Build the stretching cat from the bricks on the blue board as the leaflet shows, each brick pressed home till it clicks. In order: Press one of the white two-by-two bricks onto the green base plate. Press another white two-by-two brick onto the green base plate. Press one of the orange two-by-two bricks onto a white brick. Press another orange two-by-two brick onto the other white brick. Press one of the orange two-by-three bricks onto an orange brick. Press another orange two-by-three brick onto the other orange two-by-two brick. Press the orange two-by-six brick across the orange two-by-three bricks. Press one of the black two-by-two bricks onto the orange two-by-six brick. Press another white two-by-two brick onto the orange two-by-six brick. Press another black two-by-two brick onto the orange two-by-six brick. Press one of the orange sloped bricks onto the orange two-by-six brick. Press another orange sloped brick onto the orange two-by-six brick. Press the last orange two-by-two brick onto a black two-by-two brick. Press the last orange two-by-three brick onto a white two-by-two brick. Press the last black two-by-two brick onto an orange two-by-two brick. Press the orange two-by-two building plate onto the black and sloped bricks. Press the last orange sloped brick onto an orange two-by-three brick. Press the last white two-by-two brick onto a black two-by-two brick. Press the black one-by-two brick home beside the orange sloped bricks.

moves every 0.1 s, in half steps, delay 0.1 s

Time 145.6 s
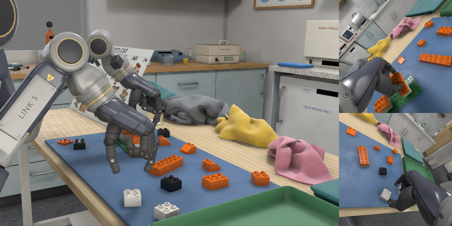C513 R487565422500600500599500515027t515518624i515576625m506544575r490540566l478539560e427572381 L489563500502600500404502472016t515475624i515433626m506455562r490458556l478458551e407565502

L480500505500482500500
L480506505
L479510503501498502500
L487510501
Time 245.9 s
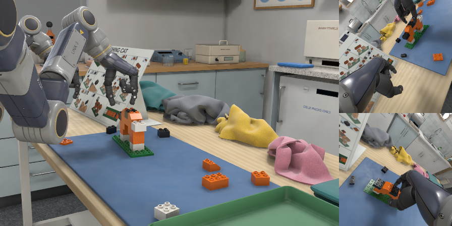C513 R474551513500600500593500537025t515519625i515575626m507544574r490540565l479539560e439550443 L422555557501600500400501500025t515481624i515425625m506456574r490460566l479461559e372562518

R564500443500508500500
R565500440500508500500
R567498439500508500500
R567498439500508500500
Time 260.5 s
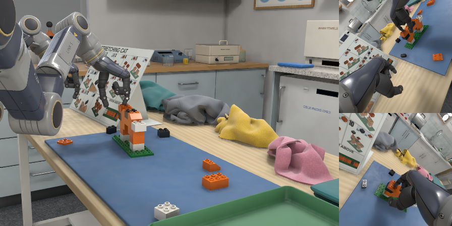C513 R466554524501600501592498539024t515519625i515574625m506543574r490541566l479539560e435546447 L422555557501600500400501500025t515481624i515425625m506456574r490460566l479461559e372562518

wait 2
R500512496
R500514496i500500499
R500516496
R499514494
R499516494i500501501
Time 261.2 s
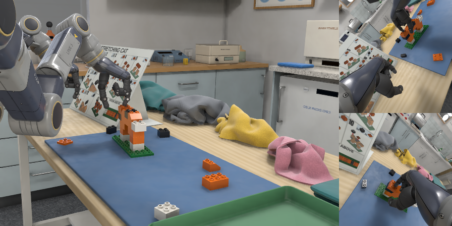C513 R467555524501600502592498539024t515519625i515573624m506543574r490541566l479539560e435547447 L422555557501600500400501500025t515481624i515425625m506456574r490460566l479461559e372562518

R499516494
R499518494
hold
R499520494
Ri499501501
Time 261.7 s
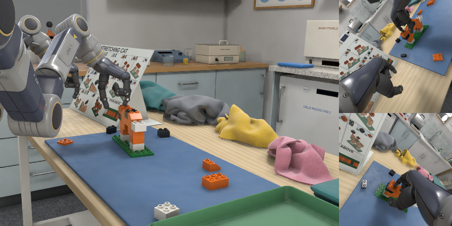C513 R467555524502600502592497539024t515519625i515573625m506543574r490541566l479539560e436547446 L422555557501600500400501500025t515481624i515425625m506456574r490460566l479461559e372562518

R498520495
hold
R499520494i500502502
R499512494
R499500492
R502488490
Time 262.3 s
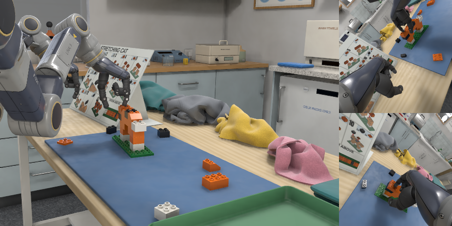C513 R466554524502600502592498539024t515519625i515574626m506543574r490541566l479539560e435547446 L422555557501600500400501500025t515481624i515425625m506456574r490460566l479461559e372562518

R507478486i499501500
R513474479499496503500i499499499
R516482473500486500500i500499499
R523492463500478500500i500499499
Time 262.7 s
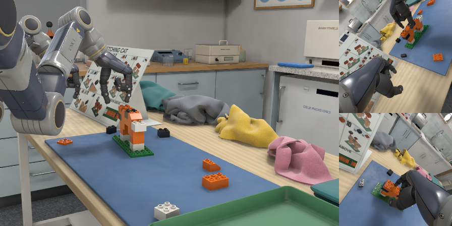C513 R469550520500600500591500541024t515519625i515575626m506543574r490541566l479539560e436546447 L422555557501600500400501501025t515481624i515425625m506456574r490460566l479461559e372562518

R532496455500472500500
R538498448500468500500
R538500443500468500500
R539500441500468500500
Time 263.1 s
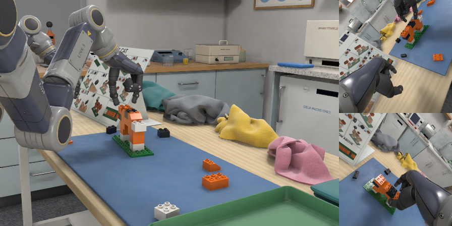C513 R476550511500600500580500561024t515519625i515574625m506543574r490541566l479539560e441552441 L422555557501600500400501500025t515481624i515425625m506456574r490460566l479461559e372562518

R540500438498468501500
R543500439498468501500
R546500442500468500500
R544500443500468500500
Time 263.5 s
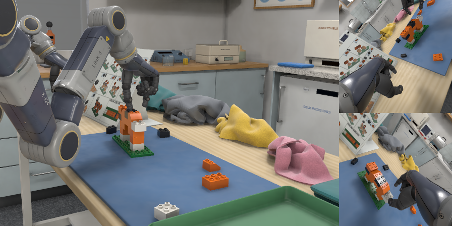C513 R486550498500600500562500578024t515519625i515574625m506543574r490541566l479539560e446557434 L422555557501600500400501500025t515481624i515425625m506456574r490460566l479461559e372562518

R542500442500468500500
R540500443500468500500
R538498448500468500500
R538498448498468501500
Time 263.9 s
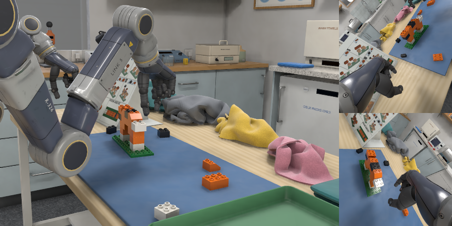C513 R495550485500600500541500591024t515519625i515574625m506543574r490541566l479539560e452559428 L422555557501600500400501500025t515481624i515425625m506456574r490460566l479461559e372562518

R538498448500468500500
R540498447500468500500i500501500
R542498446500466500500
R542498446500468500500
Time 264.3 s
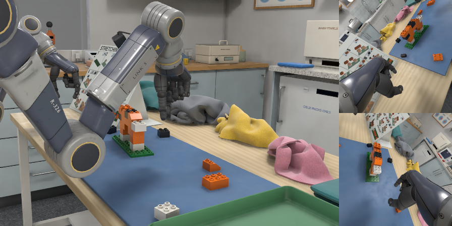C513 R504550474500600500517500599024t515519625i515574625m506543574r490541566l479539560e460558426 L422555557501600500400501500025t515481624i515425625m506456574r490460566l479461559e372562518

R541498449500468500500e558490463
R542500448500468500500t500499500e576492429
R543500445500468500500e577486417
R542502446500468500500e566480422
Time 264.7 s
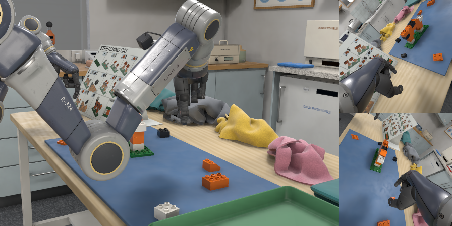C513 R514550463501600500491500600025t515519625i515575625m506543574r490541566l479539560e473555417 L422555557501600500400501500025t515481624i515425625m506456574r490460566l479461559e372562518

R538502448501468502500e555476427
R536502449501468502500e549472432
R537502451500468500500e544466436
R534508454500472500500e535470447
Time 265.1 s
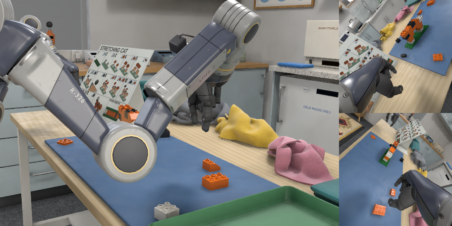C513 R523551452500600500466500594025t514518625i515575625m506543574r490541566l479539560e486550401 L422555557501600500400501500025t515481624i515425625m506456574r490460566l479461559e372562518

R530518458500476500500e523478459
R520538467500482500500e510492463
R511562480e493508459
R504574489500498500500e485514461
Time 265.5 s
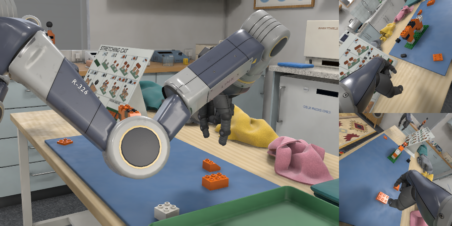C513 R529557444500600500452500588025t514518625i515575625m506543574r490541566l479539560e491546390 L422555557501600500400501500025t515481624i515425625m506456574r490460566l479461559e372562518

R500564496
R497548499
R498536501
R498524501
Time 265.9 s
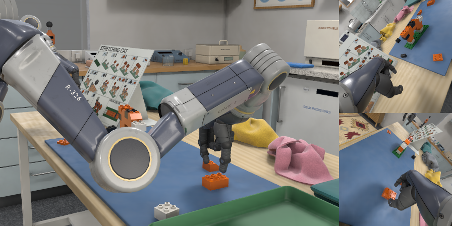C513 R529570443500600500451500587025t514518625i515575625m506543574r490541566l479539560e487549385 L422555557501600500400501500025t515481624i515425625m506456574r490460566l479461559e372562518

R498514501
R498506501
hold
hold
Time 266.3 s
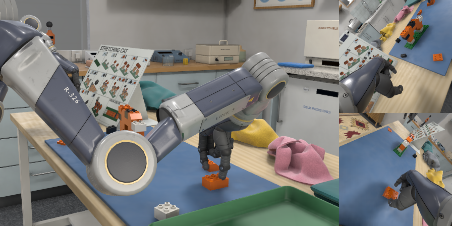C513 R529573444500600500451500587025t514518625i515575625m506543574r490541566l479539560e486551385 L422555557501600500400501500025t515481624i515425625m506456574r490460566l479461559e372562518

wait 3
R499504498
R499508498
R500512496
R501516497
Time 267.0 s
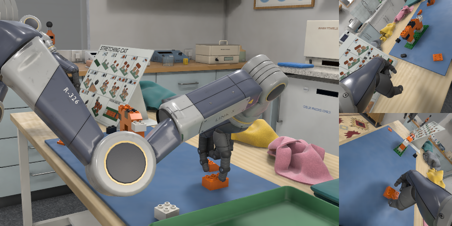C513 R529574444500600500451500587025t514518625i515575625m506543574r490541566l479539560e486551385 L422555557501600500400501500025t515481624i515425625m506456574r490460566l479461559e372562518

R500516500
R500512500503500501500
R499510498
R497506499500500500500
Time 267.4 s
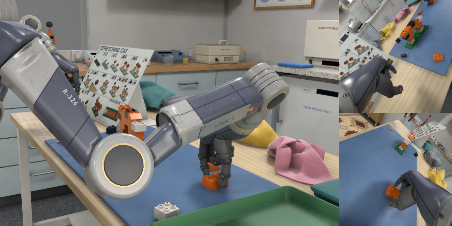C513 R529578444500600500451500587025t514518625i515575625m506543574r490541566l479539560e485552385 L422555557501600500400501500025t515481624i515425625m506456574r490460566l479461559e372562518

R497502499
R497500499
Rt500506500i500495500
Rt500514500i500488500
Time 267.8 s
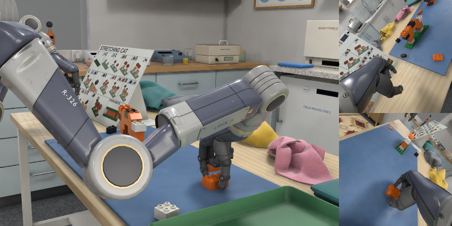C513 R529579444500600500451500587025t514519625i515575625m506543574r490541566l479539560e484552385 L422555557501600500400501500025t515481624i515425625m506456574r490460566l479461559e372562518

Rt500513500i500488500
Rt501506500
Rt501505498i501495498m500500499r500500499l500500499
Rt502509497i502491497m500500497r500500497l500500497
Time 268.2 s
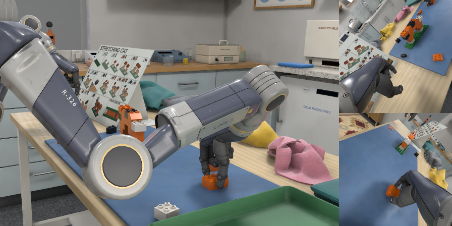C513 R529579444500600500451500587015t514526626i514568627m506543574r490541566l479539560e484552385 L422555557501600500400501500025t515481624i515425625m506456574r490460566l479461559e372562518

Rt501509497l501500497
Rt500512497i501489498m500500497r500500497
Rm500500497r500500497l501501498
hold
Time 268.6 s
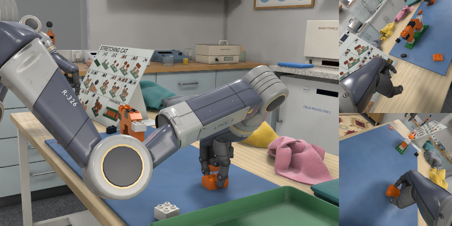C513 R529579444500600500451500587014t515526625i515568626m506543570r490541562l479540556e484552385 L422555557501600500400501500025t515481624i515425625m506456574r490460566l479461559e372562518

Rm500500497r500500497l500500498
R499496498t502511498m500500497l500500498
R499484498m500500497r500501497l500500498
R496468500
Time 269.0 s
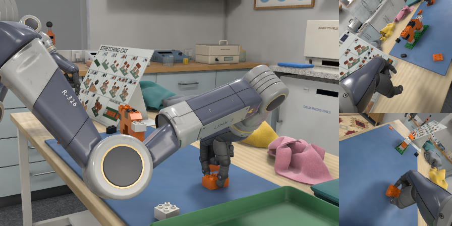C513 R529579444500600500451500587014t514526625i515568626m506543567r490541559l479540554e484552385 L422555557501600500400501500025t515481624i515425625m506456574r490460566l479461559e372562518

R488454508t501511497m500500497r499501498l500501498
R482446514500504500500e513488501
R482458514500516500500
R484476514500526500500t500511498m500502499r500501499l500501499
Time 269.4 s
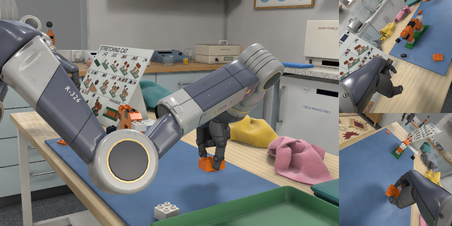C513 R527568446500600500454500589014t515526624i515568626m506543563r490542557l479541552e487550385 L422555557501600500400501500025t515481624i515425625m506456574r490460566l479461559e372562518

R479484521501532502500
R473482528500532500500
R470482531500532500500
R471484533502532499500
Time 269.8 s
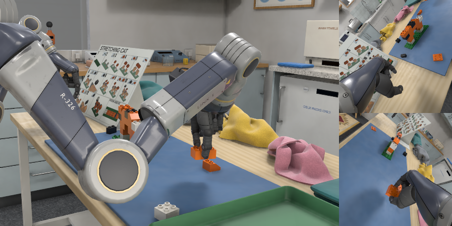C513 R523565450500600500473500596015t514526625i515568626m506545563r490542556l478542551e483554386 L422555557501600500400501500025t515481624i515425625m506456574r490460566l479461559e372562518

R471484533502532499500
R473482532500532500500
R473482532500532500500
R471484533500530500500
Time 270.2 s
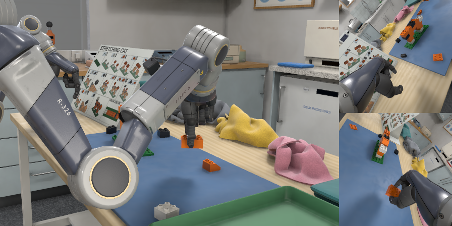C513 R516561459500600500501500600015t514526625i515568626m506545563r490542556l478542551e479557388 L422555557501600500400501500025t515481624i515425625m506456574r490460566l479461559e372562518

R474484534500530500500
R474484534500532500500
R474484534500532500500
R475482531500532500500
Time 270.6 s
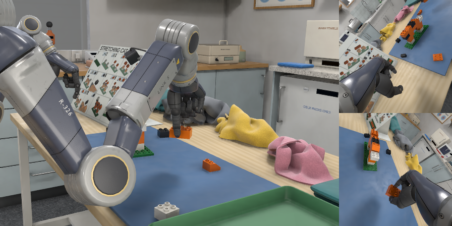C513 R510557467500600500525500597015t514526625i515568626m506545563r490542556l478542551e477559393 L422555557501600500400501500025t515481624i515425625m506456574r490460566l479461559e372562518

R475482531502532499500
R473484532502532499500
R473488532500532500500
R473490532500532500500
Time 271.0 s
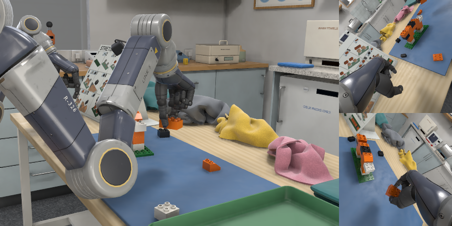C513 R505554473500600501546499589015t514526625i515568626m506545563r490542556l478542551e477558398 L422555557501600500400501500025t515481624i515425625m506456574r490460566l479461559e372562518

R469492534499532498500
R467494534499532498500
R467496534500532500500
R465498535500532500500e503484540
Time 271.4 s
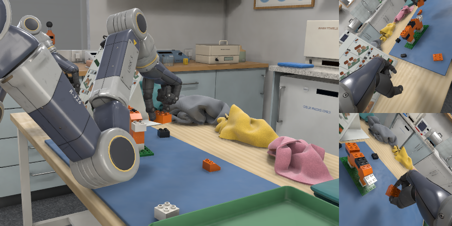C513 R498553481501600500567499575015t514526625i515568626m506545563r490542556l478542551e477556407 L422555557501600500400501500025t515481624i515425625m506456574r490460566l479461559e372562518

R468496536500530500500
R472496535500530500500
R474498529499532498500
R476500524499530498500
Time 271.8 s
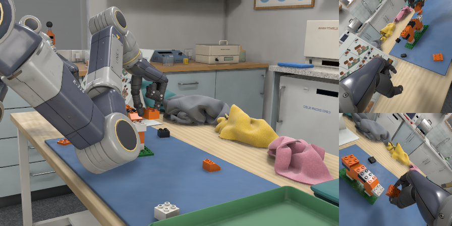C513 R491552491501600500584500554015t514526625i515568626m506545563r490542556l478542551e477552417 L422555557501600500400501500025t515481624i515425625m506456574r490460566l479461559e372562518

R480500520502524499500
R484502514502516499500
R489508509500508500500
R493516508
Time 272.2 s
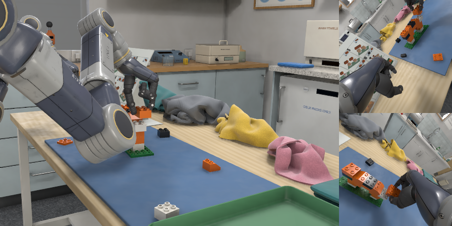C513 R487553495502600500592499539015t514526625i515568626m506545563r490542556l478542551e474550424 L422555557501600500400501500025t515481624i515425625m506456574r490460566l479461559e372562518

R493516503
R495510498500500500500
R498506496
R499504498
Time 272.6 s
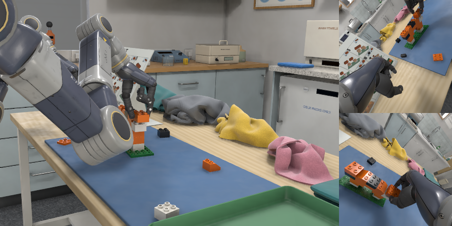C513 R486556496501600499592499539015t514526625i515568626m506545563r490542556l478542551e473551424 L422555557501600500400501500025t515481624i515425625m506456574r490460566l479461559e372562518

hold
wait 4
R497500499
R496500500
R497500499
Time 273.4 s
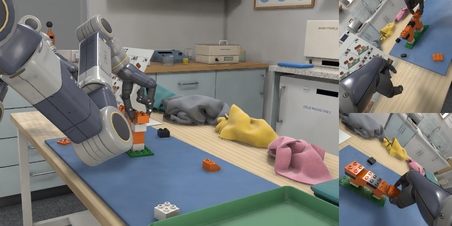C513 R486556496501600499592499539015t514526625i515568626m506545563r490542556l478542551e473551424 L422555557501600500400501500025t515481624i515425625m506456574r490460566l479461559e372562518

hold
R501500497
R501502497
R501504497
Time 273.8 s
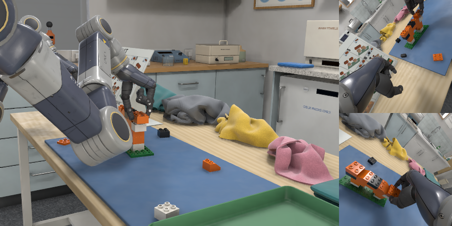C513 R485557497501600499592499539015t514526625i515568626m506545563r490542556l478542551e473551424 L422555557501600500400501500025t515481624i515425625m506456574r490460566l479461559e372562518

hold
R499500498
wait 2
R499502498
R501504497
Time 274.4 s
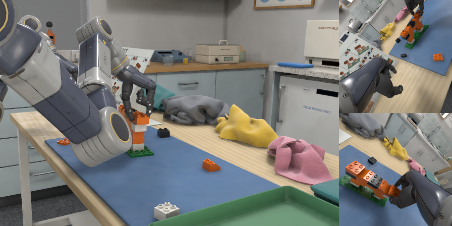C513 R486557497501600499592499539015t514526625i515568626m506545563r490542556l478542551e473552424 L422555557501600500400501500025t515481624i515425625m506456574r490460566l479461559e372562518

hold
Rt501508498i502491498
Rt500503499i500497499
Rt500499500i500501500
Rt500499500i500503500
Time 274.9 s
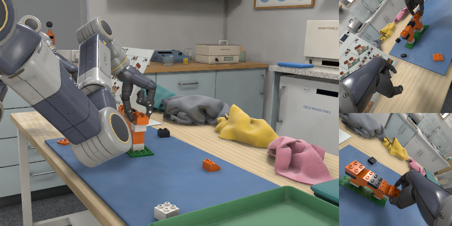C513 R486558497501600499592499539016t514525625i515567626m506545563r490542556l478542551e472552424 L422555557501600500400501500025t515481624i515425625m506456574r490460566l479461559e372562518

Rt500498500i500504500
Rt500496500i500505500
Rt501494500i500505500m500499505r500500503l501498502
Rt501497500i500502500m500498507r500499504l500499503
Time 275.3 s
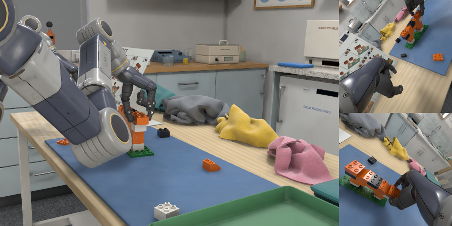C513 R486558497501600499592499539023t514521625i515573626m506545563r490542556l478542551e472552424 L422555557501600500400501500025t515481624i515425625m506456574r490460566l479461559e372562518

Rm500498507r500500505l501498505
Rm500500506r500500504l500499503
Rm500500504r500500503
R498492496t500501500r500500502l500500502
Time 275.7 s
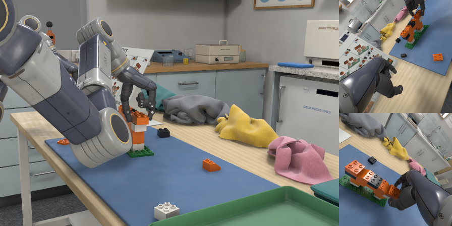C513 R486558497501600499592499539024t515519625i515574626m506543571r490542562l479540556e472552424 L422555557501600500400501500025t515481624i515425625m506456574r490460566l479461559e372562518

R498484496m500500502r500500502
R499478494
R497474493r500499501l500500502
R488476492r500499501
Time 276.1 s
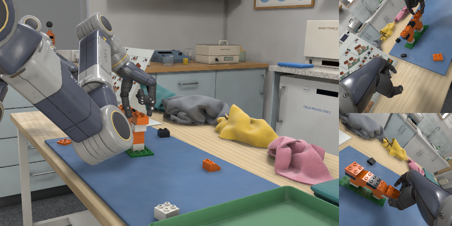C513 R486554496501600499592499539024t515520625i515574626m507543574r490542564l479540558e473551425 L422555557501600500400501500025t515481624i515425625m506456574r490460566l479461559e372562518

R478480495501500502500
R475488494503500503500r500499501e472512515
R477498493e445528514
R480502494e442526513
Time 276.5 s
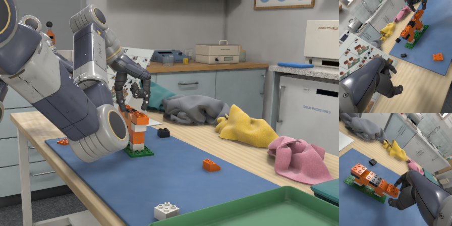C513 R481551495500600501592500539024t515520625i515574626m507543574r490540566l478540559e471551427 L422555557501600500400501500025t515481624i515425625m506456574r490460566l479461559e372562518

R484502494l501499500e452518511
hold
R498500496
hold
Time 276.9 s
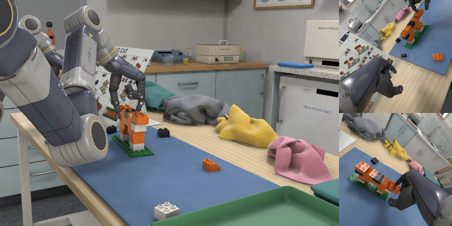C513 R479552495500600501592500539024t515520625i515574626m507543574r490540566l479539559e461555429 L422555557501600500400501500025t515481624i515425625m506456574r490460566l479461559e372562518

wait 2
R499500498
R501504497
R501508497
R501510497
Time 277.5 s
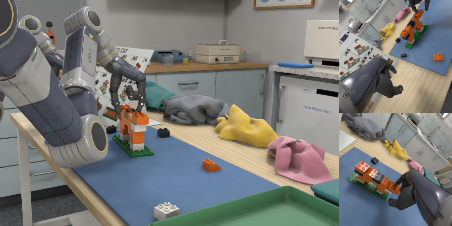C513 R479552495500600501592500539024t515520625i515574626m507543574r490540566l479539559e461556429 L422555557501600500400501500025t515481624i515425625m506456574r490460566l479461559e372562518

R501508497
R499508498
R499510498
R498510496498500501500
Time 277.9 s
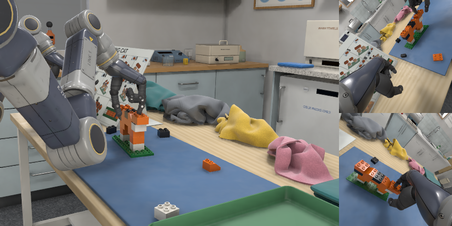C513 R479554495501600501592499539024t515520625i515574626m507543574r490540566l479539559e461556428 L422555557501600500400501500025t515481624i515425625m506456574r490460566l479461559e372562518

R498508496
hold
R498508496
R498510496i501498499
hold
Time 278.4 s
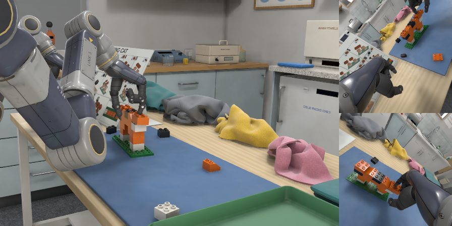C513 R479554495501600501592499539024t515520625i515575626m507543574r490540566l479539559e460557427 L422555557501600500400501500025t515481624i515425625m506456574r490460566l479461559e372562518

hold
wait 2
R496510495i500498501
R494514496
R494516496
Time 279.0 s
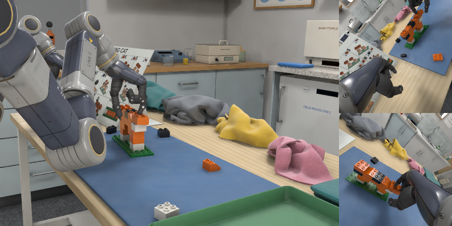C513 R479554495501600501592498539024t515520625i515574625m507543574r490540566l479539559e460557427 L422555557501600500400501500025t515481624i515425625m506456574r490460566l479461559e372562518

R497516497497500503500
hold
R497518497
Ri501499501
R497520497
hold
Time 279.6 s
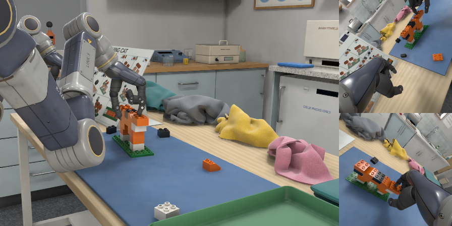C513 R479555495502600502592497538023t515520625i515573625m507543574r490540566l479539559e460557427 L422555557501600500400501500025t515481624i515425625m506456574r490460566l479461559e372562518

hold
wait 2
R496504495i502500500
R498488495
R506478495
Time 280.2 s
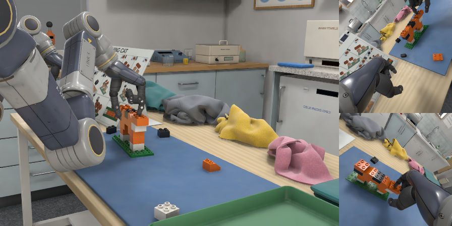C513 R479554495501600501592499538023t515520625i516573626m507543574r490540566l479539559e460557427 L422556557501600500400501500025t515481624i515425625m506456574r490460566l479461559e372562518

R513474490501498502500i499501500
R516484486501490502500
R518494486500482500500 L500498496
R520500487500474500500 L508498490500498500500e494498501
